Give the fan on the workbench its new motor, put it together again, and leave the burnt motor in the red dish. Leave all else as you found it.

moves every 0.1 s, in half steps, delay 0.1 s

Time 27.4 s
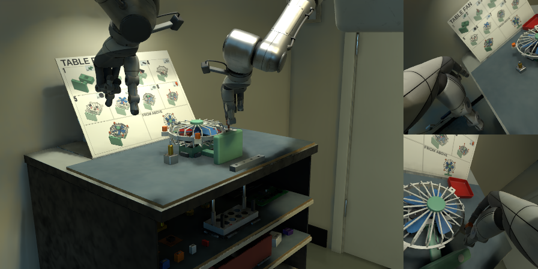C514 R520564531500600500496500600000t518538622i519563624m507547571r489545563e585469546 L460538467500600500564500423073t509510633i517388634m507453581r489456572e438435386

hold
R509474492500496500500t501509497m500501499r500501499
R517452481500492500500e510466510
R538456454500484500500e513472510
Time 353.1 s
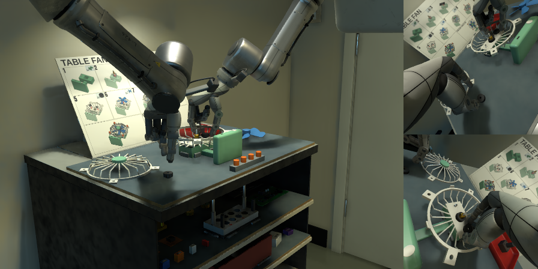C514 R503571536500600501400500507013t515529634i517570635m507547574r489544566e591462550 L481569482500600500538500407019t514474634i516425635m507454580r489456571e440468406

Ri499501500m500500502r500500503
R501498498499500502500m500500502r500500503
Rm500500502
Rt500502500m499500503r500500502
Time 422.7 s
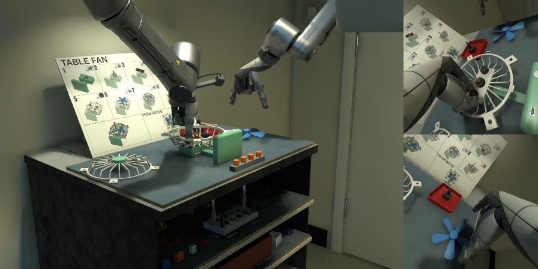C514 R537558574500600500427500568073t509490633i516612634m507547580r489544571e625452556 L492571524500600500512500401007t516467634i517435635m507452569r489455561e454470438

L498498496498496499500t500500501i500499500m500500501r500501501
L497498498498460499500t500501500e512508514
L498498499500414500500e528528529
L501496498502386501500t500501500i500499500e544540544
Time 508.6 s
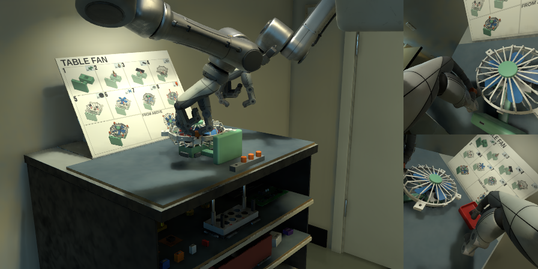C514 R527558561499600500402499522022t515524622i517578623m507547580r489544571e619452556 L498566507512599505599488503000t518461622i519440624m507451567r489453560e462484442

Lt501489496i502511495
Lt501488496i502511494
Lt501489496i502510495
L501500498t501491497i502509496
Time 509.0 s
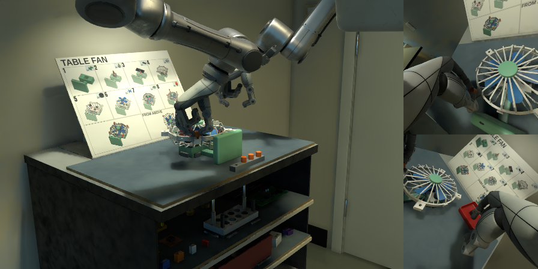C514 R527558561499600500402499522022t515524622i517578623m507547580r489544571e619452556 L498566507512599505599488503000t518462622i519439624m507451567r489453560e462484442

L501496498t501493498i501508497
L500496497t501493498i501507497
Lt501494498
Lt500498500i500502500
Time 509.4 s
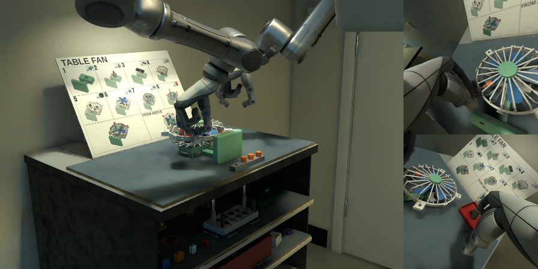C514 R527558561499600500402499522022t515524622i517578623m507547580r489544571e619452556 L498565507512599505599488503000t519457620i520444622m507451567r489453560e462484442

Lt499503502i499498502m500502513r500503511
Lt500499502i500501502
Lt500497501r500502509
Lt501496500
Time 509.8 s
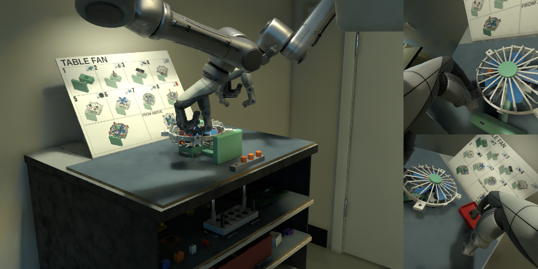C514 R527558561499600500402499522022t515524622i517578623m507547580r489544571e619452556 L498565507512599505599488503000t518458622i520443624m507454579r489456570e462484442

Lt500497499i500503498m500499500
Lt501495498i501506497m500500498r500500498
L500488497t500499499i500502498
L500474497t498511500i498488500m500500499r500500499
L500462500502508501500t497522500i497477500m500500501r500500501
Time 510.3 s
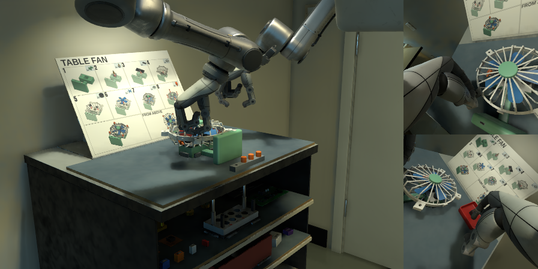C514 R527558561499600500402499522022t515524622i517578623m507547580r489544571e619452556 L498565507512599505599488503000t518456622i520444624m507453579r489456570e462483442

L502454504500520503500t496522500i497476500m500500502
L502454524499538507500r500500501
L501460551498554509500e502448524
L499470570500564510500e506448528
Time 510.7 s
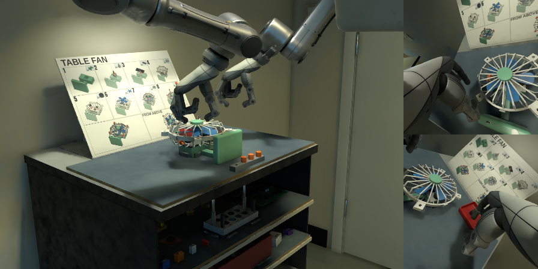C514 R527558561499600500402499522022t515524622i517578623m507547580r489544571e619452556 L498556509510599504599490488026t515479622i517419623m507453580r489456571e460477443

L500484578501568511500e510460526
L501494571501564511500
L500496558501554508500
L499496534502536504500
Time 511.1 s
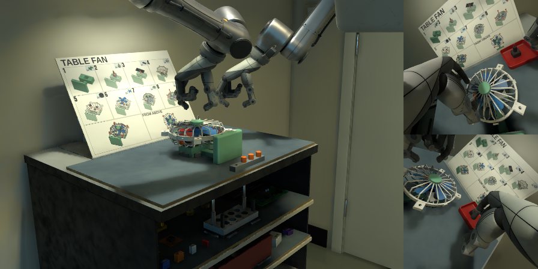C514 R527558561499600500402499522022t515524622i517578623m507547580r489544571e619452556 L498552525502600499583498444029t515480622i516418623m507453580r489456571e462468449

hold
hold
L500500497503500500500
hold
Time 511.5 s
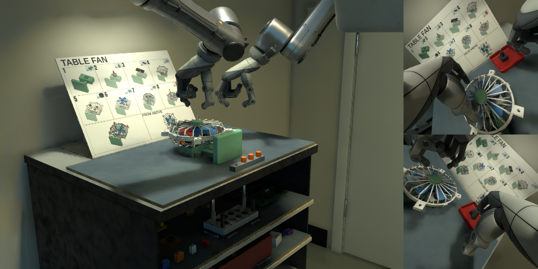C514 R527558561499600500402499522022t515524622i517578623m507547580r489544571e619452556 L498552529500600499573499432029t515480622i516418623m507453580r489456571e462467449

hold
L501514498
L501538498e512524507
L501548498
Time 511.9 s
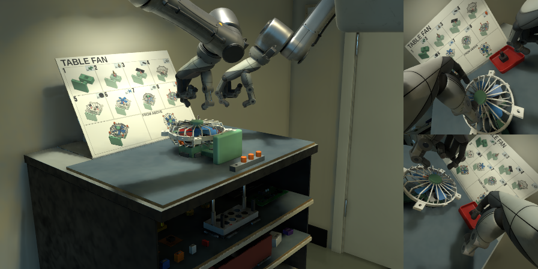C514 R527558561499600500402499522022t515524622i517578623m507547580r489544571e619452556 L498553530500600500573500432029t515480622i516418623m507453580r489456571e462468449

L501540498
L500524497
L498510496
L500500497
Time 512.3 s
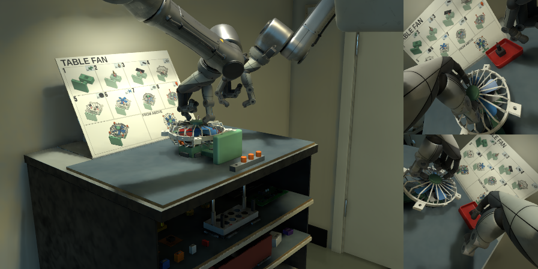C514 R527558561499600500402499522022t515524622i517578623m507547580r489544571e619452556 L498562530500600500573500432029t515480622i516418623m507453580r489456571e465473450

hold
hold
Lt500497500i500503500
Lt501495500i501505500
hold
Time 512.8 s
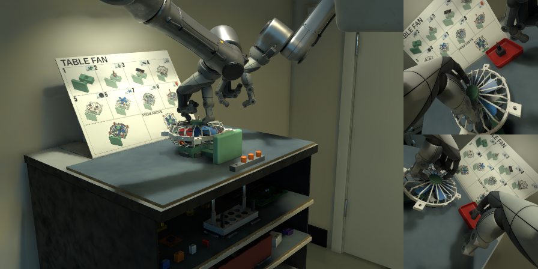C514 R527558561499600500402499522022t515524622i517578623m507547580r489544571e619452556 L498562530500600500573500432027t515479622i517419623m507453580r489456571e465474450

Lt501496500i501505500
Lt500496500i500505500
Lt501496500i500505500
Lt501495500i501505500
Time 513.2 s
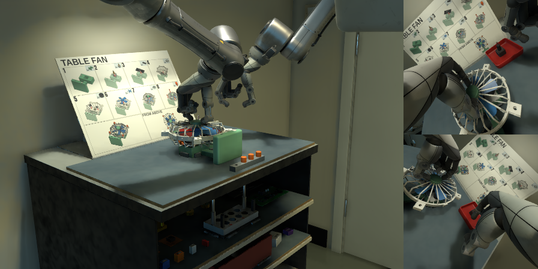C514 R527558561499600500402499522022t515524622i517578623m507547580r489544571e619452556 L498562530500600500573500432018t516474622i517426623m507453580r489456571e465474450

Lt500500499i500501500
Lt500496499i500504499m500500499r500500499
L500498497t500495499i500504498m500500497r500500498
Lt500495499i501505498r500500497
